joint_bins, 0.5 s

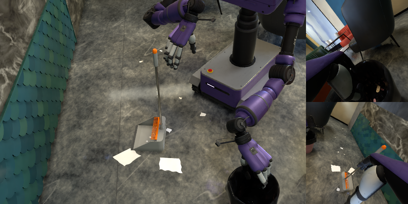R joints 68 19 -59 128 25 -117 71, 659 -66 652, 0 0 -100, 100 0 0, 168, tips 26 -18 216, 37 182 218, 7 183 219, -22 184 213, -49 181 180. L joints 55 17 -19 51 -24 -78 85, 968 677 324, 6 20 -98, -26 -94 -21, 35, tips 26 -40 205, 27 -125 207, 11 -76 130, -18 -70 116, -37 -68 104. Torso joints 169. Camera 2016 1059 1975, -49 -53 -69, -68 73 -8

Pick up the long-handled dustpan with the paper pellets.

128 128 128 128 128 128 128 255 128 128 128 128 128 128 128 128 128 128 128 128 128 128 128 129 137 131 169 136 95 105 68 131 132 134 128 124 135 128 128 128 128 128 128 128 128 128 128
